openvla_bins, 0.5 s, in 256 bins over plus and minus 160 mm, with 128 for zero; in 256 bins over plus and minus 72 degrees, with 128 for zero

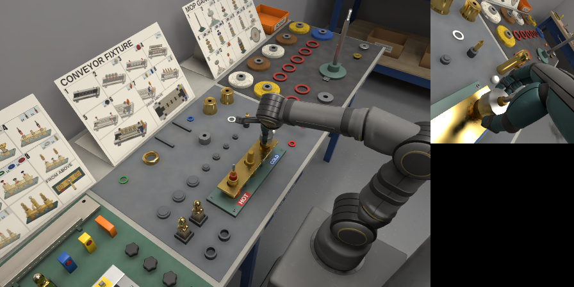R 153 -25 970, 0 70 72, 31 -68 66, 41, tips 13 13 105, 21 66 105, 5 66 106. Base. Camera 779, -1 -69 -72

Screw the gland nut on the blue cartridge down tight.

128 128 127 128 55 52 134 128 129 128 127 128 128 128 128 128 128 128 128
